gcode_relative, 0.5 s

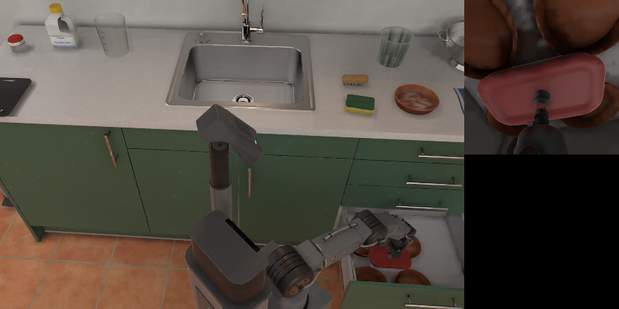R 650 -79 76, 0 0 -100, 72 -70 0, 0. Base. Camera -443 -373 1681, 43 54 -72, 77 -64 -1

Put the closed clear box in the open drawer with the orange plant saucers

G91 G1 X-0.1 Y0.3 Z-13.9
